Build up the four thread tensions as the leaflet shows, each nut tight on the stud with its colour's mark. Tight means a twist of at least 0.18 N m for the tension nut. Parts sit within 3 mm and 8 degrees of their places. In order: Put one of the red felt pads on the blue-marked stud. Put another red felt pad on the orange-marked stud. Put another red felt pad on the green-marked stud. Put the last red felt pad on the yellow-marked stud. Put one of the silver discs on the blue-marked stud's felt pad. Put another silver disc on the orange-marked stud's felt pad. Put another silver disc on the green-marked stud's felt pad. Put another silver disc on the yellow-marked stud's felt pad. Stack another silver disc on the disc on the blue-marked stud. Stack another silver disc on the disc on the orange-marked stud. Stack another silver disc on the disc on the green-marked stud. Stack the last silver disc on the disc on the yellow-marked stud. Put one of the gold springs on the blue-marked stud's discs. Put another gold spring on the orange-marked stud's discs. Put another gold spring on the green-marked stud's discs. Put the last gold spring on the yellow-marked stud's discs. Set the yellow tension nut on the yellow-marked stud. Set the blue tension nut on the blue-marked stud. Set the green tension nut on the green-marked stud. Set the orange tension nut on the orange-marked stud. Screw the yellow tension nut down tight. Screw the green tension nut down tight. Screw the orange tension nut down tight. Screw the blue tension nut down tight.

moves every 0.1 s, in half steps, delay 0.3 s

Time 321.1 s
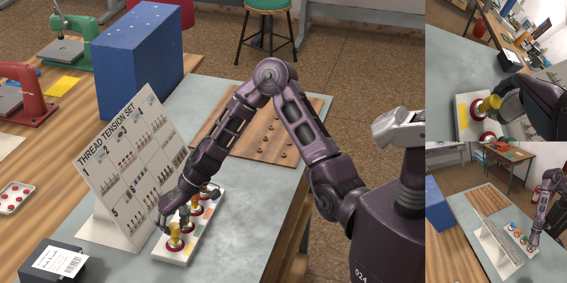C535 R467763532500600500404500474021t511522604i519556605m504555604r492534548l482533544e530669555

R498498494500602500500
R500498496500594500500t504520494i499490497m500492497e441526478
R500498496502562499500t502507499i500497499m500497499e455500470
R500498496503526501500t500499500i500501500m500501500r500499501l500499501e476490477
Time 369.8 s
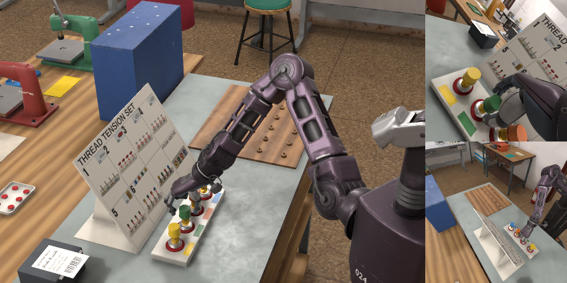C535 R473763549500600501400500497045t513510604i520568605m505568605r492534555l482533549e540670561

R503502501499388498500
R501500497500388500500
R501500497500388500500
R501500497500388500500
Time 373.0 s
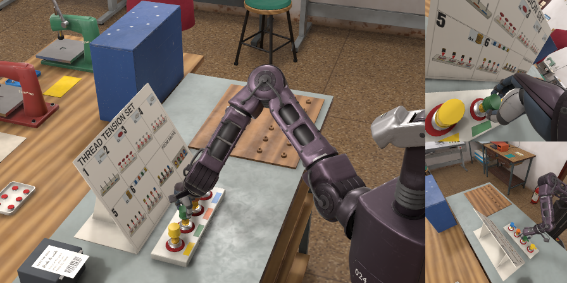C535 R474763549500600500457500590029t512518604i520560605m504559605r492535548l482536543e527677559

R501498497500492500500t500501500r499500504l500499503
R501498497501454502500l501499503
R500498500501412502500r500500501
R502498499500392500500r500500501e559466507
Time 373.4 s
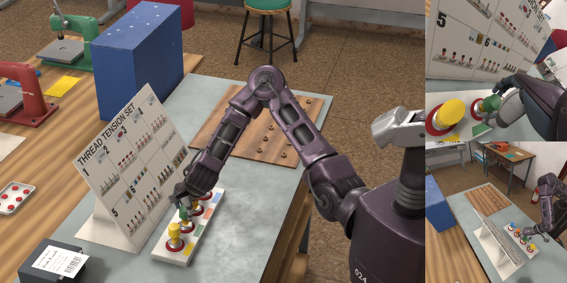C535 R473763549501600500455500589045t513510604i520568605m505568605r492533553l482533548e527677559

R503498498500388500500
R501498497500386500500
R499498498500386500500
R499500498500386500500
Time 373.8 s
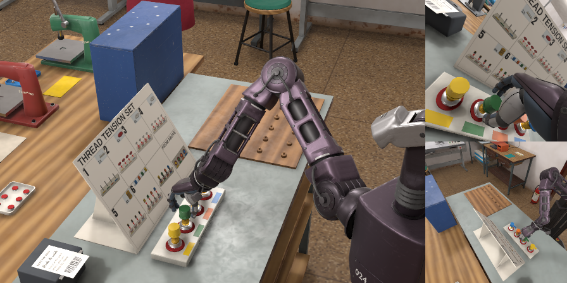C535 R473763549500600500412500548045t512511604i520568605m505568605r492533555l482533550e535672560

R501500497500386500500
R501500497499386498500e463522502
R502498499499388498500
R503500501499386498500
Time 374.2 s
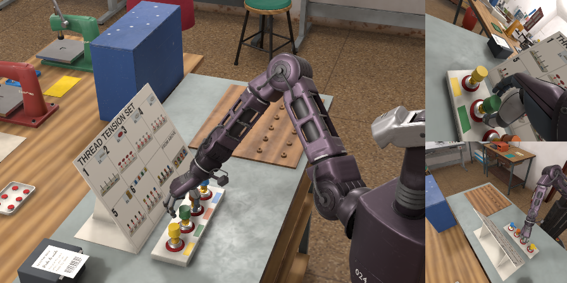C535 R473763548500600501410500457045t512511604i520568605m505568605r492533555l482533550e537669559

R502500499500386500500
R501500497500388500500
R501500497500396500500t500506500i500494500m500495500
R499500498499432498500t500512500i500488500m500489500
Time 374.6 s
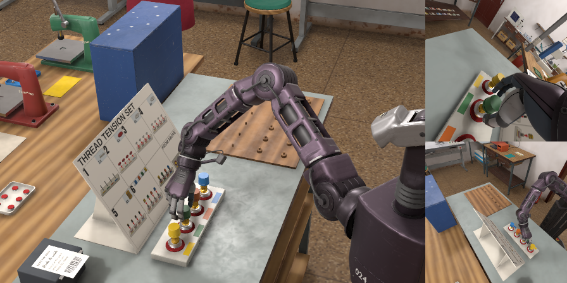C535 R473763549500600500463500407045t512511604i520568605m505568605r492533555l482533550e530675560

R499500498499472498500t500512500i500488500m500489500
R502500496500490500500t500502500i500499500m500499500
R502498496501502502500t501510498i499497499m500497499r500501499l500500499
R500498496500538500500t502522493i498491497m500492497r500500498l500500498
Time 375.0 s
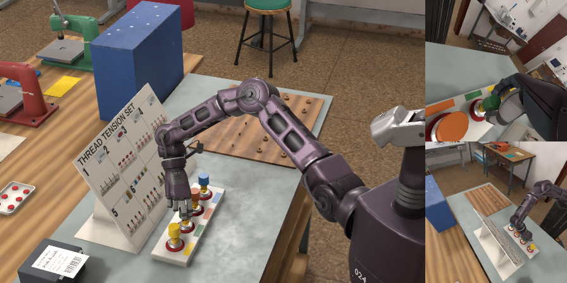C535 R473763549500600500523500403029t512518604i520559605m505561605r492533555l482533550e521685560

R500498496500576500500t503530488i498486496m500487495r500500497
R502498496500596500500l501500498
R500498496500602500500t504530487i498485495m499487495r500500498l501500498
R500498496500602500500t504530488m499486495r500500498
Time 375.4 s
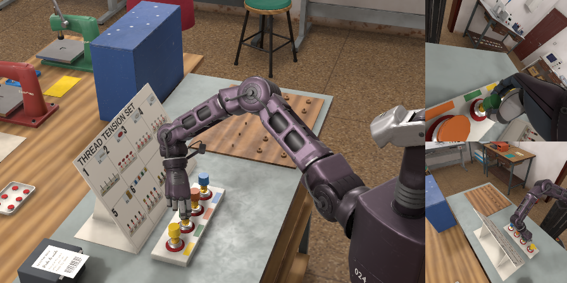C535 R473763549500600500507500400023t513521604i520557605m505557604r492534554l482533548e522685561

R500498496500602500500r500500498l500500498
R498498497500600500500m500487495r500500498
R499498498500600500500
R499498498501602502500i498487496r500501498l500501498
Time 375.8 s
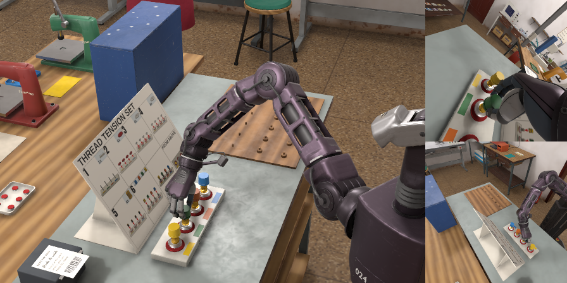C535 R473763549500600500438500421022t512522604i520555605m505556604r492533551l483533546e531675560

R499498498501600502500
R499498498500600500500t505529488m500488495
R499498498500600500500e485512502
R499500498502600499500t504528489i499487496r500501499l500501499
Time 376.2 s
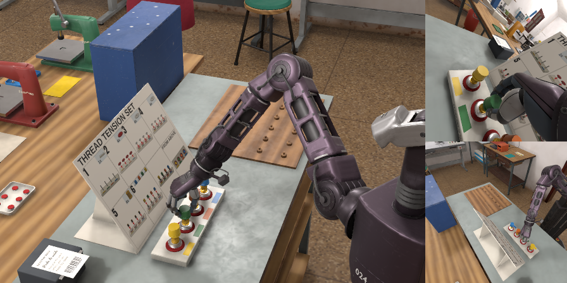C535 R473763549500600500401500483022t511522604i519555605m505556604r492534549l482534544e539669560

R501500497502600499500
R501500497500600500500t504527489
R501500497500592500500t503521493i498491497m500491497e447532491
R501500497500560500500t501507498i499497499m500497499
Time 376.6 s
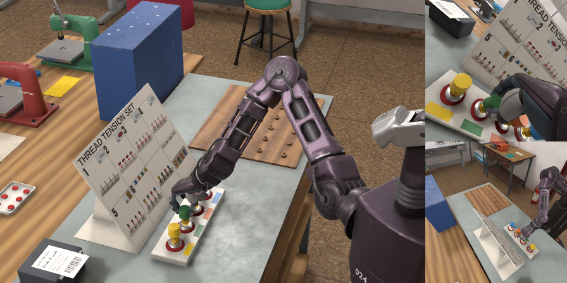C535 R473763549500600500421500562022t512522604i520555605m505557605r492535547l482535543e534673561

R501500497502526499500t500499500i499501500m500501500
R502498499500508500500t500497500i500503500m500503500
Rt501495500i500505500m500504500
Rt501488500i500512500m500512500r500500503l500499501
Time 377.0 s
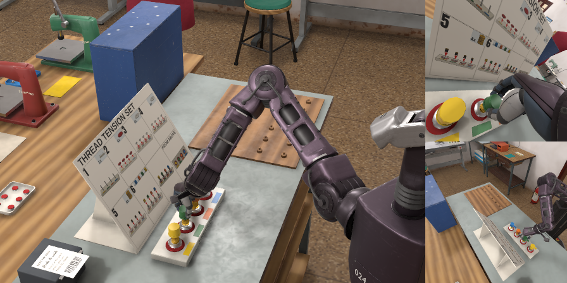C535 R473763549500600500456500590023t511521604i521556605m505558605r492535547l482535543e527677560

R501500497t501491500i499509500m500508500r500499503l500498505
Rr500499506l500499503
Rt500499500
Rl501499502
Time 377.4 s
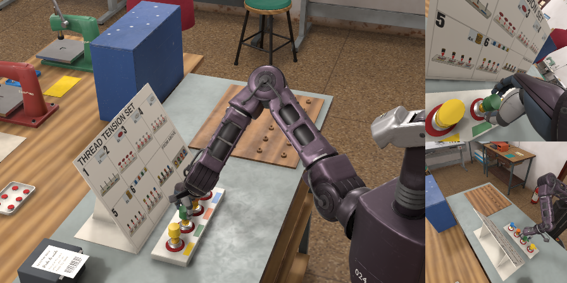C535 R474763549500600500458500591041t512513604i521565605m505566605r492535549l482534543e527678560

R498500497r500500502
Rl501499502
hold
Rl500500501
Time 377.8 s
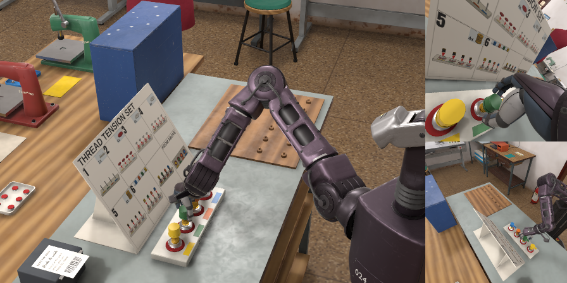C535 R474763549500600500458500591046t512510604i520568605m505568605r492534554l482533547e527678560

Rl500500501
R502498499500474500500
R502498499500430500500l500500501
R503498498500400500500
R503498498500388500500
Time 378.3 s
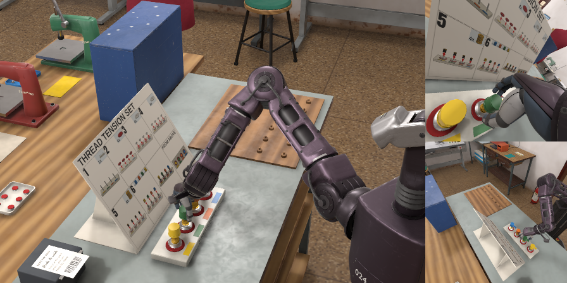C535 R473763549500600500456500590046t512510604i520568605m505568605r492534555l482532549e526678560

R501498497500386500500e543474501
R499498498500386500500
R501500497500386500500
R501500497500388500500
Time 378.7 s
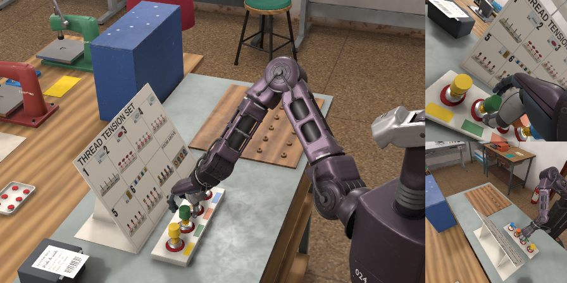C535 R473763549500600500407500538046t512510604i520568605m505568605r492534555l482532550e537673561

R502498499500388500500
R502498499500386500500e460530504
R502500499499386498500
R502502499499388498500
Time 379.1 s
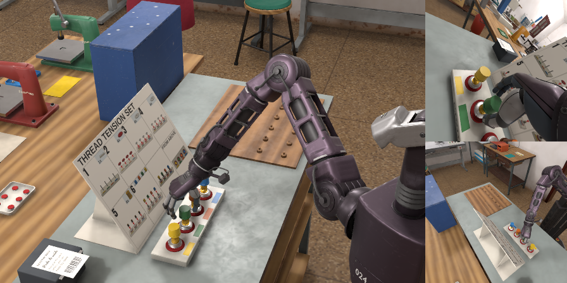C535 R473763548500600501410500457046t512510604i520568605m505568605r492534555l482532550e537669559

R501502497500388500500
R501500497500388500500
R500500500499412498500t500512500i500488500m500489500
R500500500499454498500t500513500
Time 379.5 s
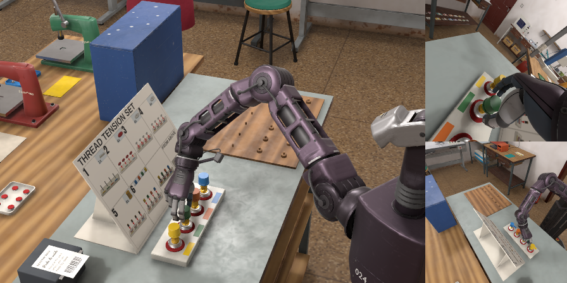C535 R473763548500600500482500402046t512510604i520568605m505568605r492534555l482532550e526679560

R501498497500484500500t500511500i500488500m500488500
R502498496501494502500t501503500i500499500m500499500l500501500
R502498496502518499500t501512496i499496498m500496498r499500499l500501499
R501500497502558499500t503525491i499490496m500492496r500500497l500500498
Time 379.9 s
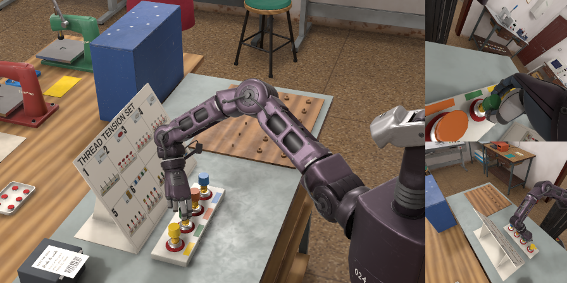C535 R473763549500600500524500403026t512519604i520558605m505559605r492534555l482532550e520686560

R501498497500588500500t504530488i499486496m499488495l501500498
R502496496498600501500t504528489l501500498
R501498494500602500500t505530488i498485495m499487495r500500498l501500498
R501498494500602500500r500500498l500500498
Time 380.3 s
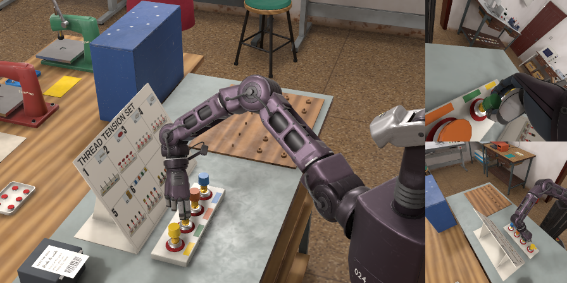C535 R473764549500600501498501400022t512522604i520556604m505556604r492534553l482533548e522683560

R500498496501602502500r500500498l500500498
R500498496501602502500t507530488i497486496m500489496r499500498l500500498
R500498496500602500500
R500498496500602500500t508529489i498487496r500501498l500501499
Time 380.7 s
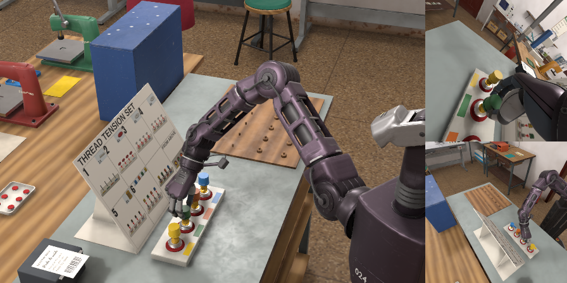C535 R473763549500600500432500427021t510521604i520555604m504555604r492534551l483533546e532674560

R500498496500600500500t507527490i499488496m500490496l500501499
R500498496500602500500t507526491m500491496
R501500494500600500500t507524492i498489497m501492497r500501499l500501499e480520506
R501500494500600500500t506523493i498490497m501493497
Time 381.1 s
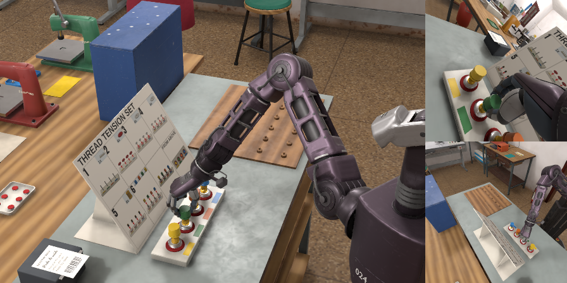C535 R473763549500600500400500492021t510521604i520555605m504554604r492534549l482534544e539669560

R500500496500602500500t506522493
R498500494500602500500t506521493r499501499e441534493
R498500494502580499500t503511498i499495499m500496499r500501500e445524485
R498500494502544499500t500499500i500499500m500499500r500499500
